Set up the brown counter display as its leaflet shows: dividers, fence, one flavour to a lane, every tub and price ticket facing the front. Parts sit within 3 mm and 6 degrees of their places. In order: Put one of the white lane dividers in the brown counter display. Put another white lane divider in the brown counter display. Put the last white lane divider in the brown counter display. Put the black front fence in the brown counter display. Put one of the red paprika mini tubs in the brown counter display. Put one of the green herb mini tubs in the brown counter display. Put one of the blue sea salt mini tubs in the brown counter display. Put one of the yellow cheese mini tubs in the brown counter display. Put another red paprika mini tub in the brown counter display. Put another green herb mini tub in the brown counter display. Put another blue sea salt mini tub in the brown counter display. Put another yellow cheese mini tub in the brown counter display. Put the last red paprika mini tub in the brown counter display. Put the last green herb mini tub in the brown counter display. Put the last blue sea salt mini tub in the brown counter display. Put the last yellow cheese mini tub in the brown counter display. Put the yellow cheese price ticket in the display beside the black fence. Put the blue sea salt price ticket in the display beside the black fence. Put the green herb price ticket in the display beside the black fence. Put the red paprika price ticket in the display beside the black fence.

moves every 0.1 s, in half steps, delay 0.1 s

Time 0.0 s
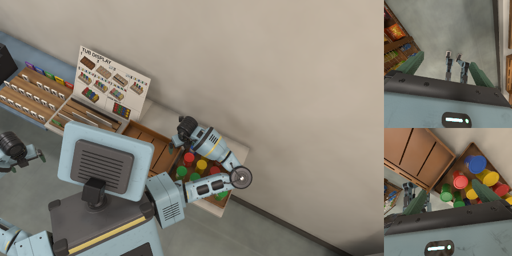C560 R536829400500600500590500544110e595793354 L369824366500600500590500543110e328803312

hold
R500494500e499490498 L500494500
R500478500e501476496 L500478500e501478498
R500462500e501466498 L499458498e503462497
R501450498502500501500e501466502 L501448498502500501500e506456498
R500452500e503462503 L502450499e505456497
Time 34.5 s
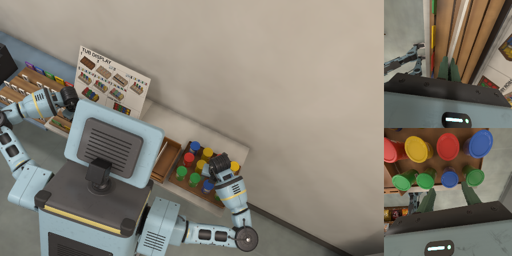C560 R571837363500600500596500472063e598803293 L407845439499600500559501581003e342792403

L603464455497564508500
L607478451497568508500e592480551
L609488450497568508500e599478546
L610496452498568507500e603484540
L610502452501570508500e612490535
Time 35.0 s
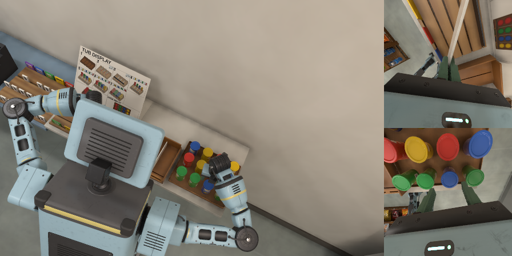C560 R571837363500600500596500472063e598802293 L435837427491600500594509533003e367787416

L610504452501570508500e617492526
L608506452503568507500e618496517
L605516456502564506500e612500509
L592524461502556506500
L567530473503542503500
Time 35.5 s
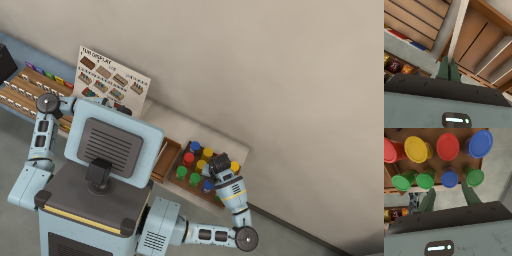C560 R571837363500600500596500472063e598803293 L461839416486599507596515477003e393786420

L539542483503524501500
L515560494502510499500
L504574500
L500568500
L500548500
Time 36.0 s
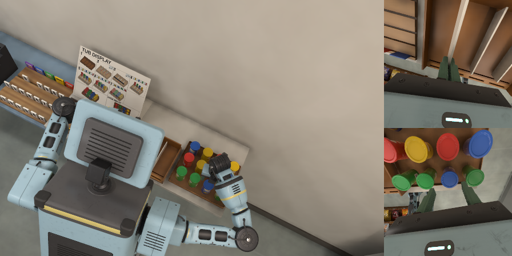C560 R571837363500600500596500472063e598802293 L471855412486598512589518457003e404795420

L500526500
hold
hold
L500500500
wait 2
L503504503
L504510505
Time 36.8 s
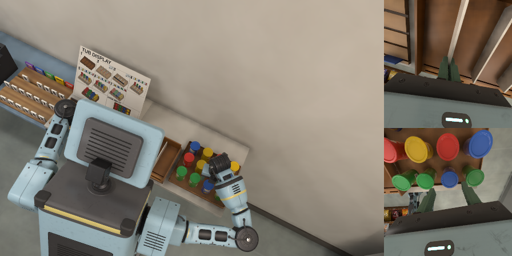C560 R571837363500600500596500472063e598802293 L471860412487598512589517457003e404797420

L504514505
L503514501
L504508499500498500500
L505506496499496498500
L500506494
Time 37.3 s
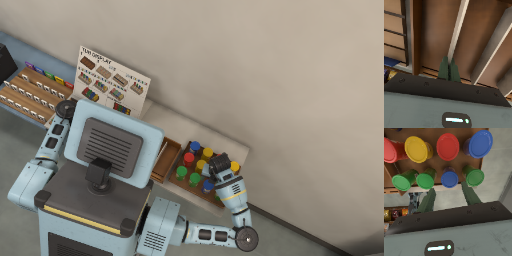C560 R571837363500600500596500472063e598802293 L472862412486598512589518458003e405798420

L497502493496498495500
L498502494492500495500
L499504496489500498500
L499504496489502498500
L499504496492504495500
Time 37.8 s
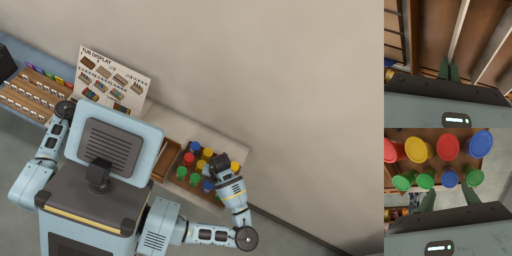C560 R571837363500600500596500472063e598802293 L472863412489599508590514458003e403799420

L497504497491504486500
L496506500489502483500
L496510501491500486500
L498510501495500493500
L500506500
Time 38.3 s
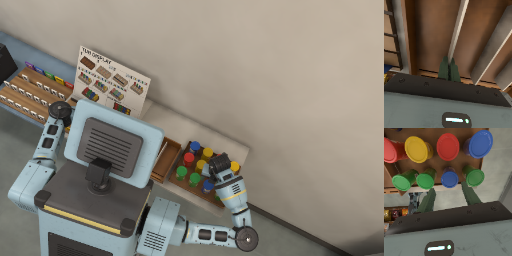C560 R571837363500600500596500472063e598802293 L471865412499600501590501456003e396803421

L500504500
hold
hold
L500502500500500500514
L500502500500500500511
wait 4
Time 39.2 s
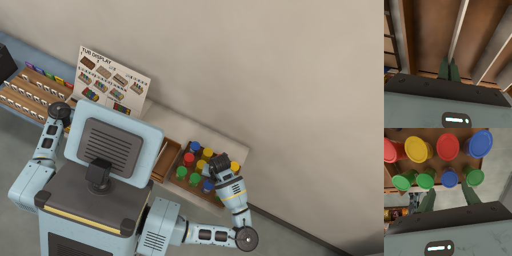C560 R571837363500600500596500472063e598802293 L471865412500600500590500456003e395803421

hold
L500500500
L500488500
L500468500
L498450501
L497444503500498500500
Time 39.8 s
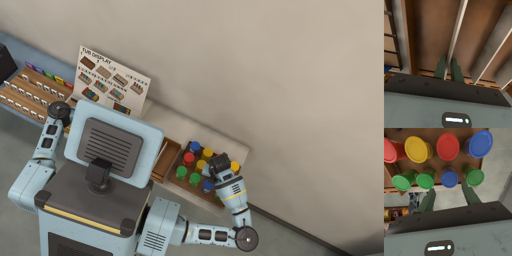C560 R571837363500600500596500472063e598802293 L471861412500600500590500455014e395800421

L489450515498484501510
L475462535498462501500
L462474557500440500500e457480499
L449486575500422500500e450484498
L444492583500412500500
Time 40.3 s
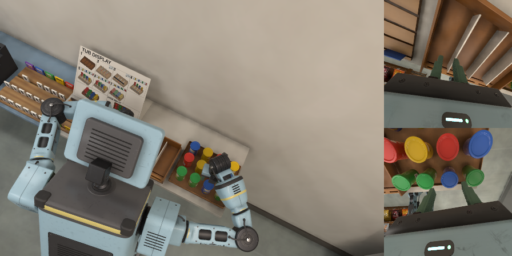C560 R571837363500600500596500472063e598802293 L465851421500600500599500487024e387795421

L443498586500410500500
L443500586501410502500
L441506587501410502500
L445512581500414500500
L449522573502422499500
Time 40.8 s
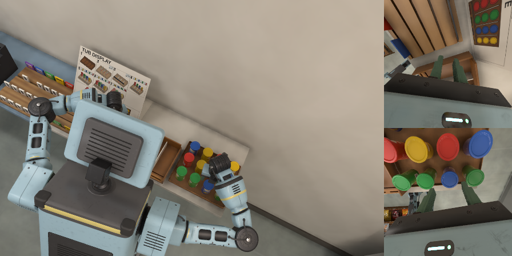C560 R571837363500600500596500472063e598802293 L449851444500600499576500565024e376796419

L460528558503438501500
L477532535501462502500
L489526517500482500500
L496514506
hold
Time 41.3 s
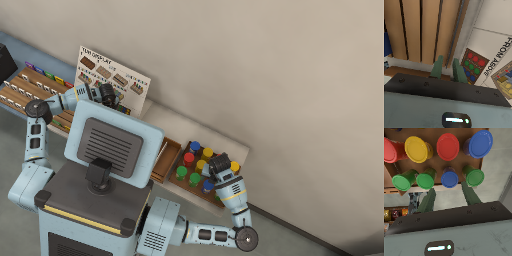C560 R571837363500600500596500472063e598803293 L442858455500600499544501590024e374799419

L500500500
hold
hold
L499510503e500498500
L499522503e503502501
L499536503
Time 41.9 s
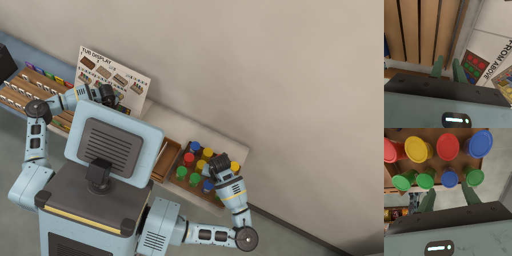C560 R571837363500600500596500472063e598803293 L441860455500600500544500590024e374799419

L501540502
L500530500
L500514500500500500476
L500504500
hold
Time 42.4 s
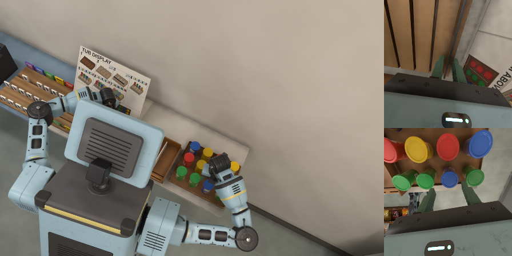C560 R571837363500600500596500472063e598803293 L441866456500600500544500590014e375802419

hold
L500496500
L500478500
L502456499
L507434491
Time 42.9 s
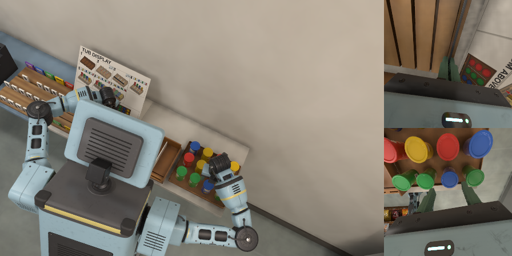C560 R571837363500600500596500472063e598803293 L441863456500600500544500590003e375802419

L519426476502500499500
L539428455
L558440433504500500500
L571456417506500500500
L577468409506500498500e547476506
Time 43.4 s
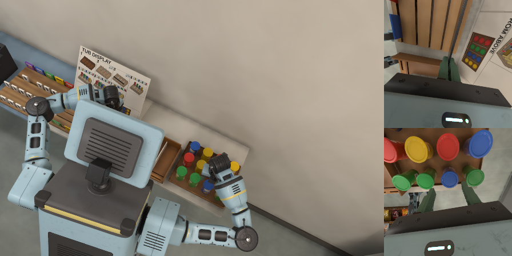C560 R571837363500600500596500472063e598803293 L453845442501600503544496590003e379793420

L580480406504500499500e558480506
L580488406506500498500e568482504
L581496403506502498500
L580494407506502498500
L580500406506500498500
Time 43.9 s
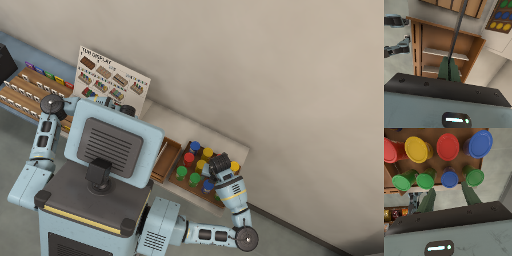C560 R571837363500600500596500472063e598802293 L475842417502600508544491589003e398788420

L582502405506500498500
L582504405506500498500
L580506406506500498500
L578512406506502498500
L575518411506502498500
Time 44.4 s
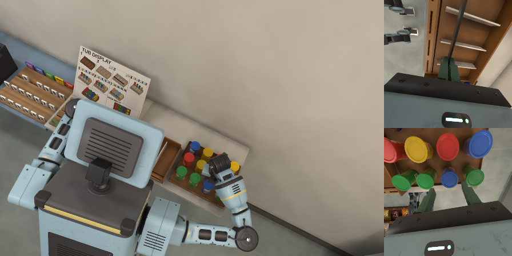C560 R571837363500600500596500472063e598802293 L497843392504599514544486589003e425788414

L562524427506500498500
L545532444
L524546472
L509560490
L502558499
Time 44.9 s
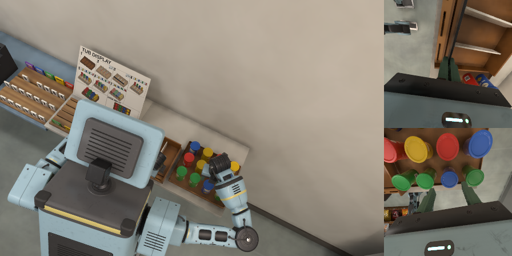C560 R571837363500600500596500472063e598802293 L507852380504599517544483588003e438791408

L500546500
L500526500
hold
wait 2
L500500500
hold
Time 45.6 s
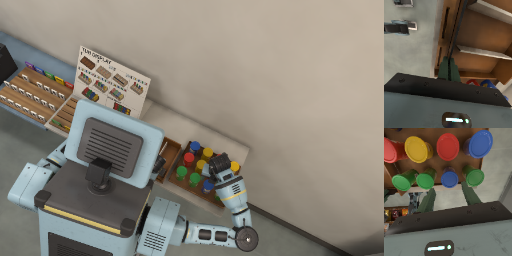C560 R571837363500600500596500472063e598802293 L507860380505599516544483588003e439796408

hold
L500506504
L500512506
L500514506
L501512502502500499500
L499508496
L497504493500502500500
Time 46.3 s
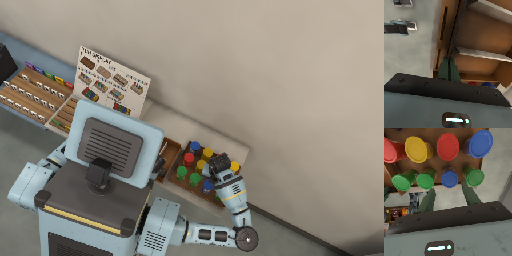C560 R571837363500600500596500472063e598802293 L507863381505598517544483588003e439798408

L502502495499502503500
L507502495495502504500
L507502495492502501500
L504502499490500497500
L501502497490498497500
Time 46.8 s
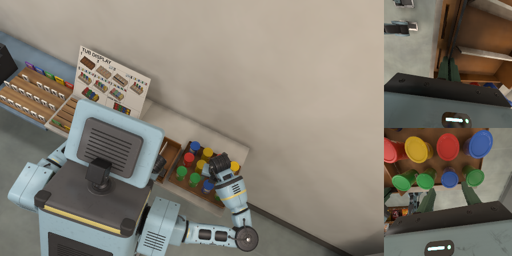C560 R571837363500600500596500472063e598802293 L508864380504599514545486588003e438799408

L501502497492498501500
L502504499487500505500
L503506501481500507500
L501508504483500506500
L501508502
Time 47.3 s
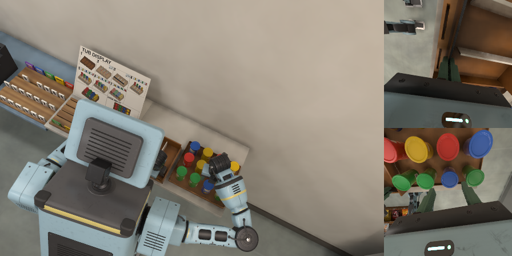C560 R571837363500600500596500472063e598802293 L508865380501600503544496590003e437801409

L501506502
L500506500
hold
hold
L501500502500500500515
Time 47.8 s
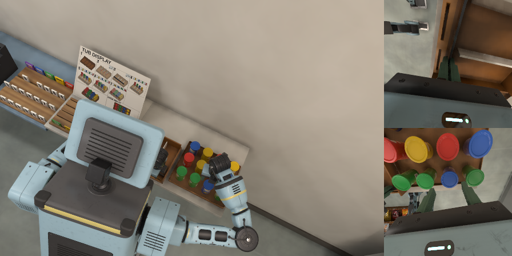C560 R571837363500600500596500472063e598802293 L508866380500600500544500590003e437803408

L501500502500500500511
hold
hold
L499496498
L499478498
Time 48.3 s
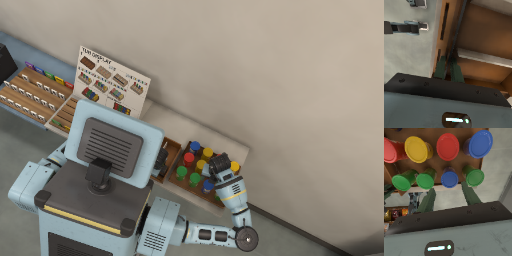C560 R571837363500600500596500472063e598802293 L508866381500600500544500590014e437803408

R501500502 L498456501
R508500516500508500500 L493444505
R517500534500518500500 L485446510500500500510e483464511
R531500559500528500500e499532560 L456454525
R541502581500538500500e498524574 L423462540
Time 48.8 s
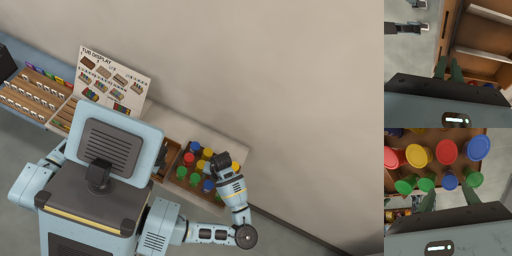C560 R574837368499600500593501463063e598807300 L505854382500600500544499590024e432795411

R546504594499546498500e496506581 L398474554
R548506597499548498500e494492579 L388482560
R545508590501544497500e492486569 L386488560
R540512577502538499500e490486559 L384492561
R529516553502528499500e492494541 L383496559
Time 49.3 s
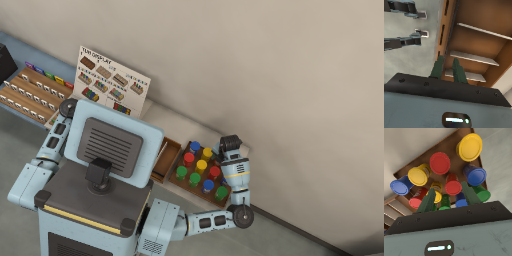C560 R585839390500600499574500432063e596807317 L480848395501600501544499590024e408792420

R520516535502518499500 L384496561
R510512515501508497500 L386498560
L384500561
R500502500 L383502559
L383502559e384500459
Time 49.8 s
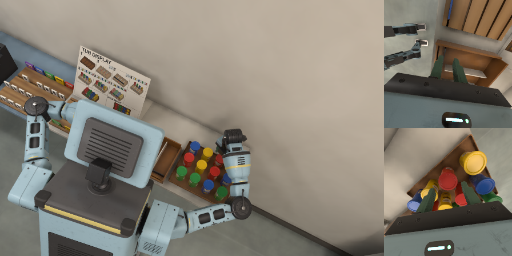C560 R589842398500600500563500422063e595806324 L446848412501600500544499590024e366794416

L384502561e392498451
L384502561e400502446
L384504561
L384506561
L391506556
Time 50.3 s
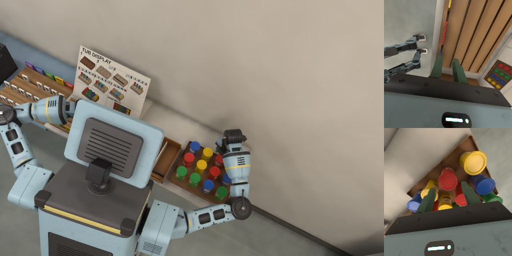C560 R589842398500600500563500422063e595806324 L418848427501600500544499590024e344794404

L403510550
L427514538
L452514525
L477510513
hold
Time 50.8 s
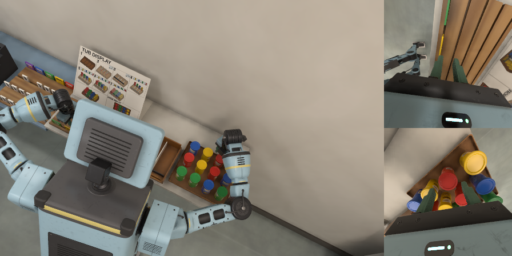C560 R589842398500600500563500422063e595806324 L395851438501600500544499590024e332797394

hold
hold
R503510501
R505524502500502500500
R507550502 L500500500
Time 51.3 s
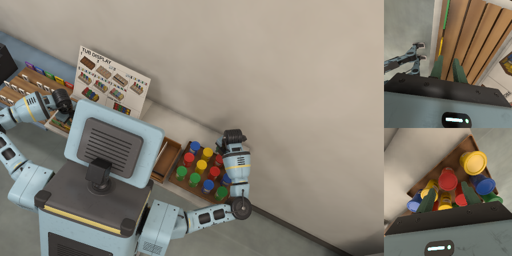C560 R589843398500600500563500422063e595806324 L394852438500600500544499590024e332797394

R504570500
R500568500
R498552501
R500530500
R500516500500500500486
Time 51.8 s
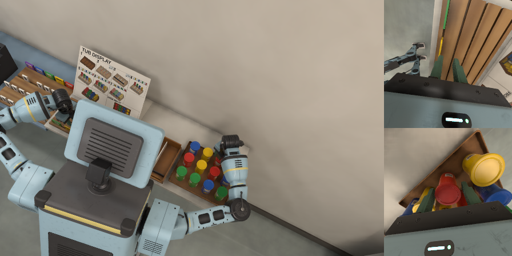C560 R590859398500600500562500422063e595812322 L394852438500600501544499590024e332797393

hold
hold
hold
R500496500
R500478500
R500454500
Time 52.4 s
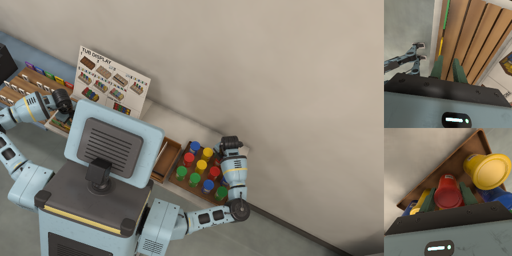C560 R590859398500600500562500422054e595811322 L394852438500600500544499590024e332797393

R499420498
R499398498
R497396499e501454515
R493412503e501446513
R471430509500498500500e497448520
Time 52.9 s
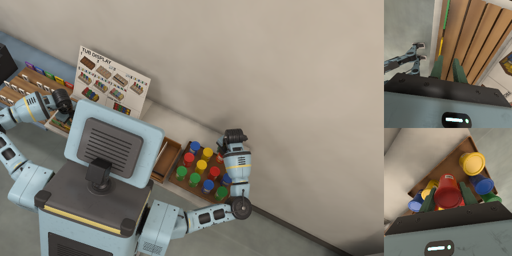C560 R590839398500600500562500422054e595804324 L394852438500600501544499590024e332797393

R445444519e493454526
R415458530500496500500e488450535
R396468535e480452548 Le500492500
R386478539500496500500e475456552
R385486540e468464561
